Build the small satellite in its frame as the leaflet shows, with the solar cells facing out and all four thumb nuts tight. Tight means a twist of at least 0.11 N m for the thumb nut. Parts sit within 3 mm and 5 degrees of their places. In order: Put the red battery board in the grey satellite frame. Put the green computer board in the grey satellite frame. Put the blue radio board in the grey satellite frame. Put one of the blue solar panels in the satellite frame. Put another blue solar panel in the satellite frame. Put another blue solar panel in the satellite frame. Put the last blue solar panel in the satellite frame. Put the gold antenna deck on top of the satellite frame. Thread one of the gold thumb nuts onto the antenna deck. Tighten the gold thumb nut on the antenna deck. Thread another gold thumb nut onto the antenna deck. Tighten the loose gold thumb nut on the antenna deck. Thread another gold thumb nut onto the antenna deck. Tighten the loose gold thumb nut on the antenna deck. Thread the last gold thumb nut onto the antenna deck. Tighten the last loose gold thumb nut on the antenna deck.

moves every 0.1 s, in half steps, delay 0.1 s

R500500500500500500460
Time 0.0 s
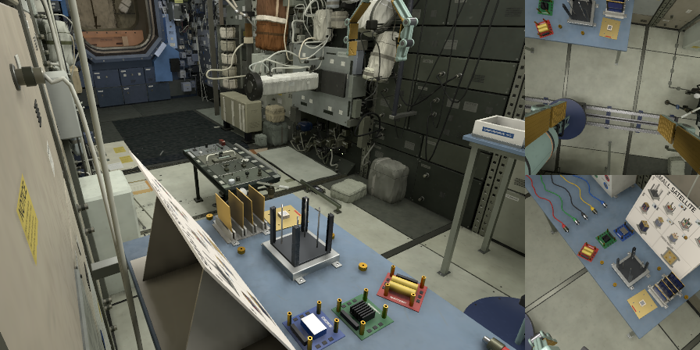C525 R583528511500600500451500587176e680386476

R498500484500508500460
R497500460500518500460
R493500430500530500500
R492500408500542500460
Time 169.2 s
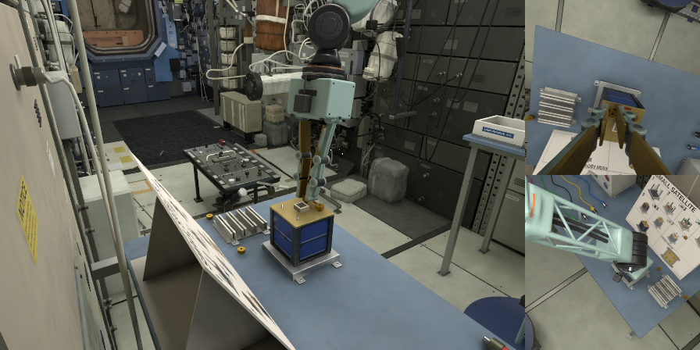C525 R526589423489597480561490421019e620425446

hold
hold
hold
R489480506502492500503
R474464514506480501500
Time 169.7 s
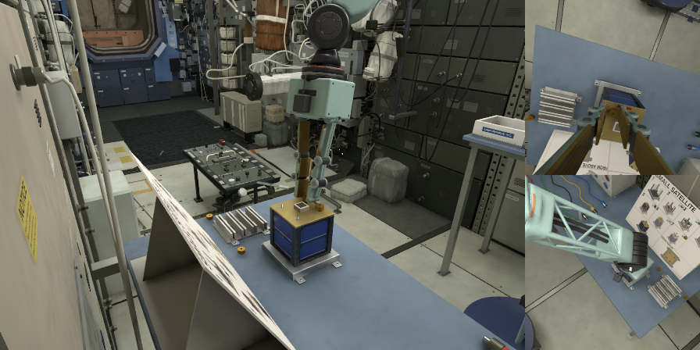C525 R525589423489597480561490422029e620424446

R445470527514458502500
R420492539520438501500
R407508544522428499500
R407510546522428499500
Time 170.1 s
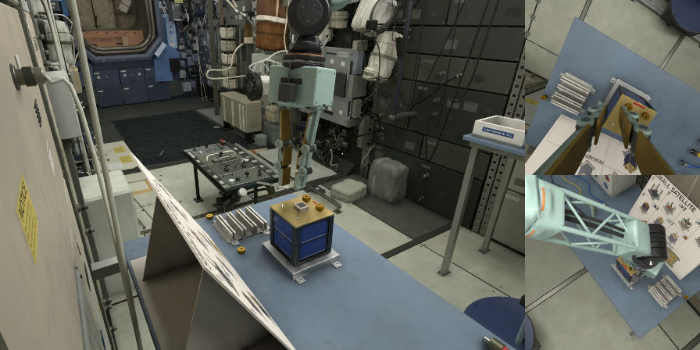C525 R510584431496599488589499454030e611434447

R409518544518426502500
R411532542514426502500
R415542543510426503500
R417550541508424503500
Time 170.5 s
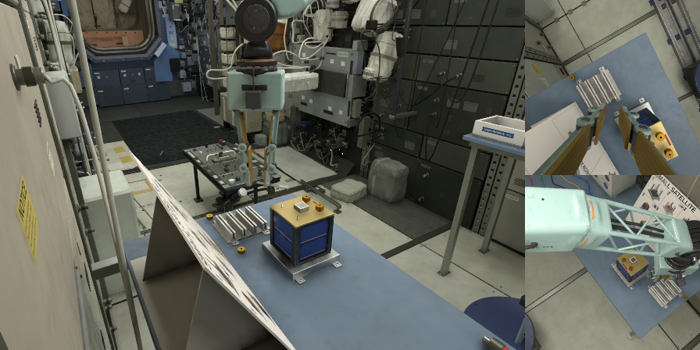C525 R493588439501600497600499501030e597455448

R421560541504424503500
R422566538503426506500
R424570536501428506500
R428566534501430506500
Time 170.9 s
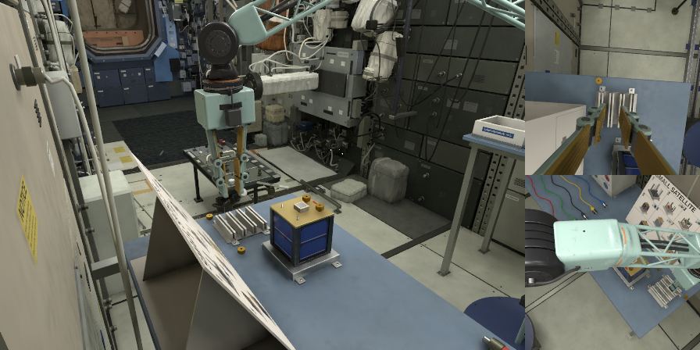C525 R476600447502600499583499555030e584480451

R439560530501442506500
R454548522501456506500
R469538512501472506500
R485532506501486504500
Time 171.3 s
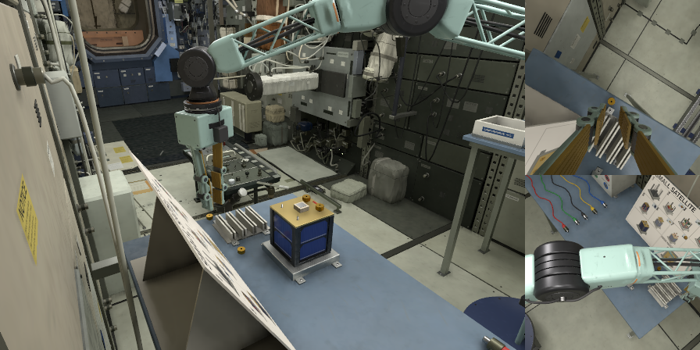C525 R465612453502600500555499583030e578501454

R494518503
hold
hold
hold
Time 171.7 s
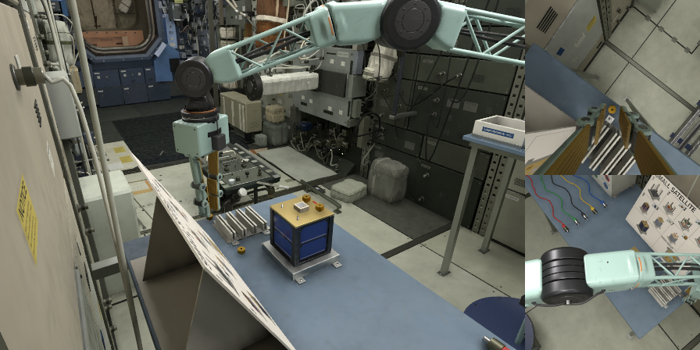C525 R464615453500600500552500585030e578502454

R498512500
R498524500
R498528500
R498518500
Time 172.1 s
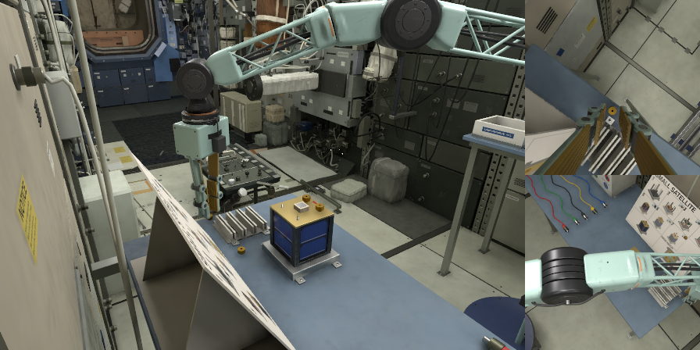C525 R463618453500600500552500585030e577504454

R498508500
R500504500
R500500500500500500480
hold
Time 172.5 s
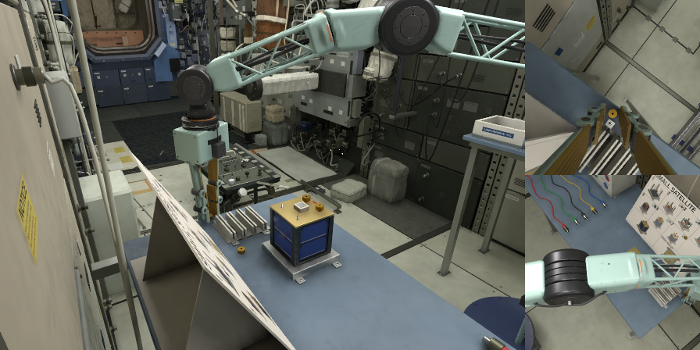C525 R463620453500600500552500585030e577505454

hold
hold
hold
hold
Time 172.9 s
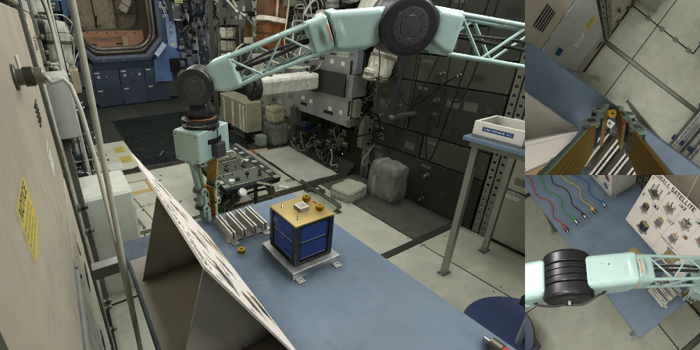C525 R463620453500600500552500585016e577505454

R500500500500500500494
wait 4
R502474500500492500500
R504448498500480500500
R505428495500458500500
R505430495500438500500
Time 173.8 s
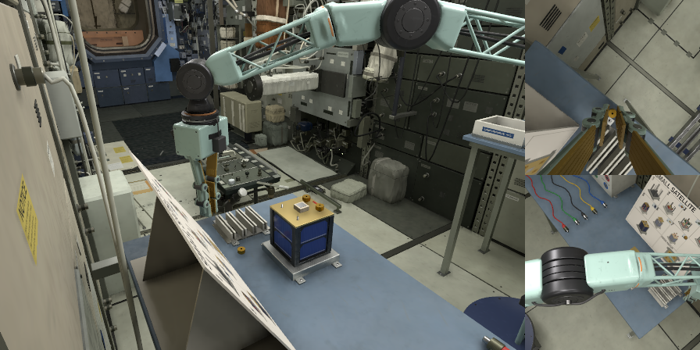C525 R464611453499600500537500593016e579498454

R507430495500430498500
R509428495500428498500
R509432493500428498500
R511434491502428498500
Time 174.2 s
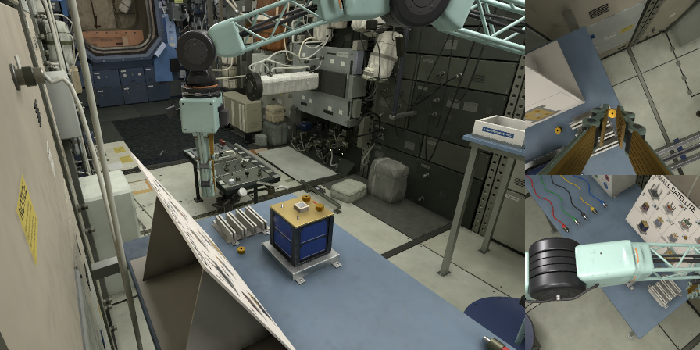C525 R465597452499600500490500599016e582487453

R513440488502428498500
R518446486500428498500
R524452483500428500500
R529458478500428500500
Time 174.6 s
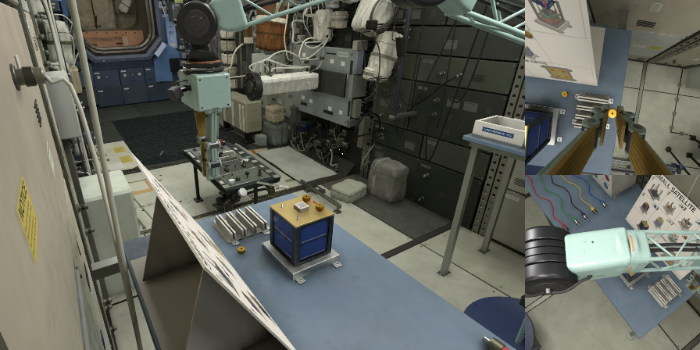C525 R469583448499600500433500575016e586476451

R533466474500428498500
R535472473500428498500
R540476469500428498500
R544480464500428498500
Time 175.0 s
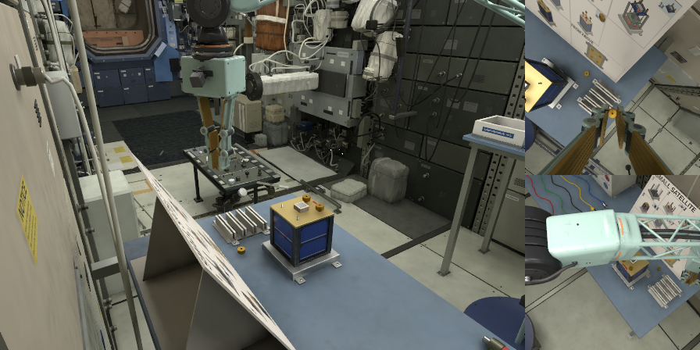C525 R477577442499600499404499528016e592463448

R547486462502428498500
R549492461502428498500
R553494459500428498500
R555498457500428498500
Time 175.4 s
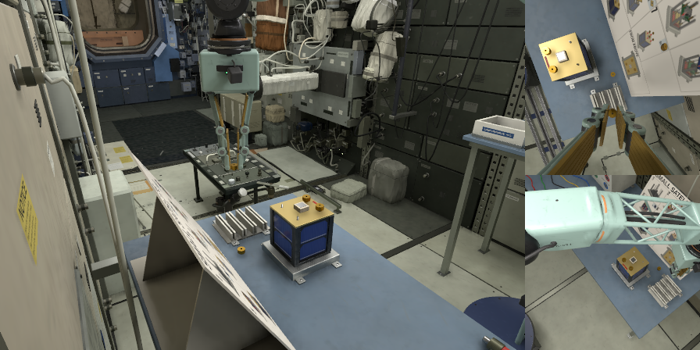C525 R488575434499600500404499473016e599451443

R555500457500428498500
R555500457499426496500
R553502457499428496500
R551506459500428498500
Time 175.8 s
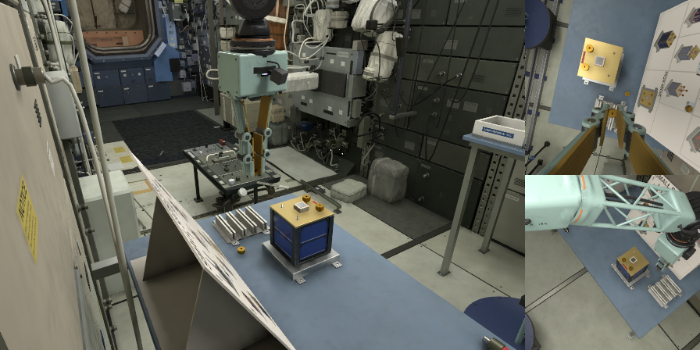C525 R498575425499600500428499430016e607441438

R549510459500430498500
R546516464500434498500
R535526473500444498500
R524534483500458498500
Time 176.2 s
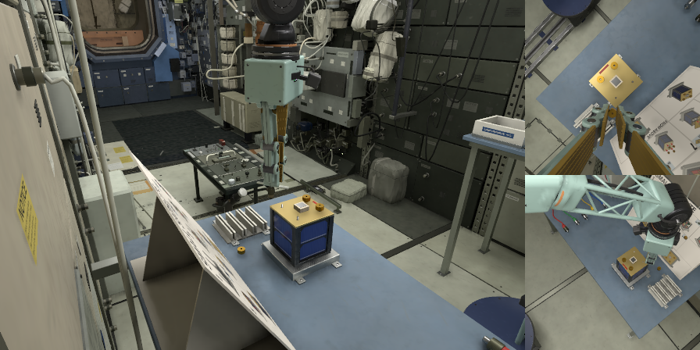C525 R509579416499600500477500403016e611436433

R511536491500476498500
R503530496498490498500
R502516498498496500500
R500504500
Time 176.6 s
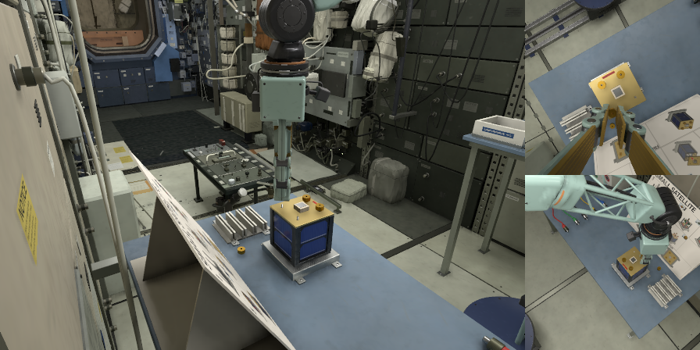C525 R511586415500600500488500401016e610438433

R500498500500500500500
hold
hold
R500502500
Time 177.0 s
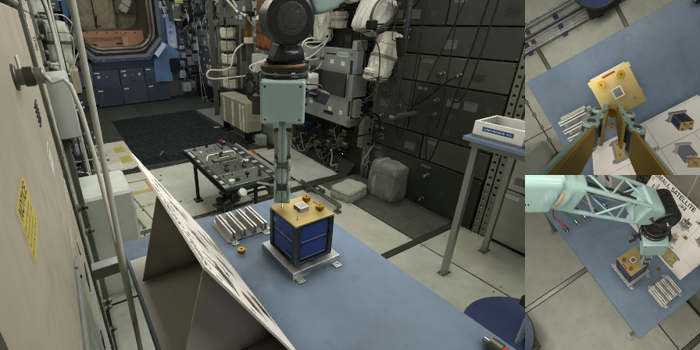C525 R511586415500600500489500401016e609438433

R500504500
R502508500
R502508500
R500512500
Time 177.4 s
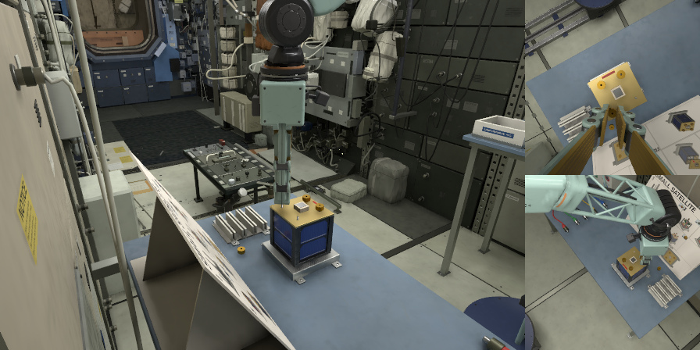C525 R511587415500600500489500401016e609439432

R500512500
R500508500
R500504500
hold
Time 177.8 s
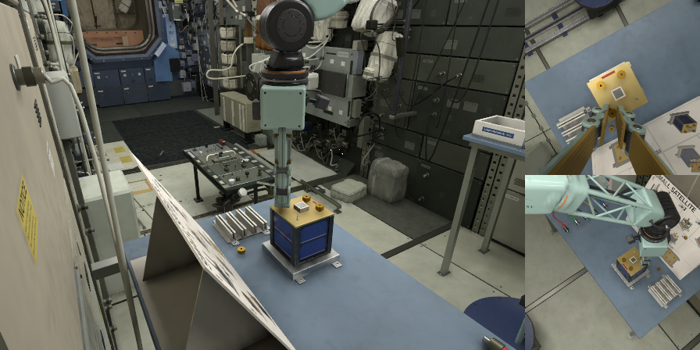C525 R511588415500600500489500401016e609439432

hold
R498502500499504492506
R494500501496510484500
R494500501495516480500
R494502501498522484500
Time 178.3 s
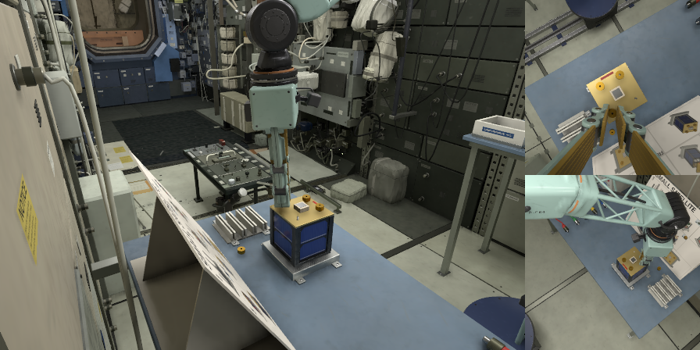C525 R510588415511599497482499402016e603447434

R494502501500528488500
R494502503503536492500
R496502501508554497500
R498502500514572498500
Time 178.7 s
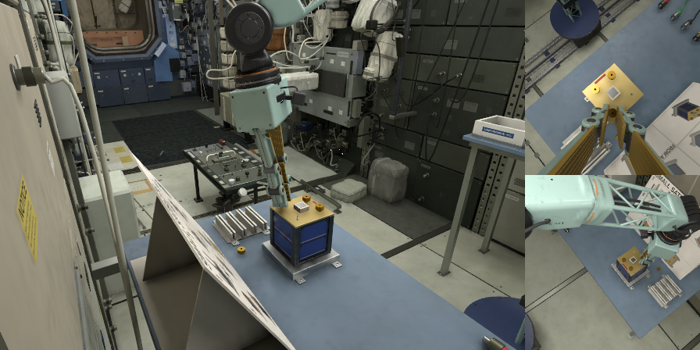C525 R510588415518598495448506415016e599453435

R498502500516580498500
R498502500516580496500
R498500500516580496500
R498500502516582498500
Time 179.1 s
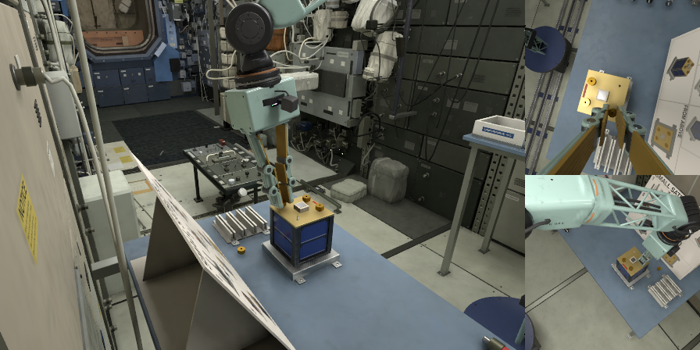C525 R510588415518598495409515462016e599453435

R498500502516582498500
R498500502516582496500
R498500500515580494500
R498500500514580496500
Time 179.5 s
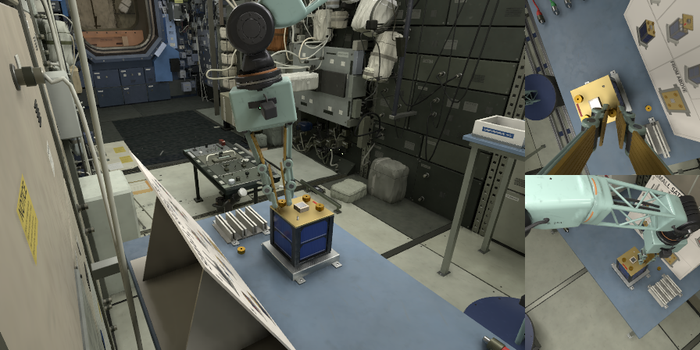C525 R510588415518598496405519523016e599453435

R498500500514580498500
R498500502516582496500
R498500500515582494500
R498500500516580496500
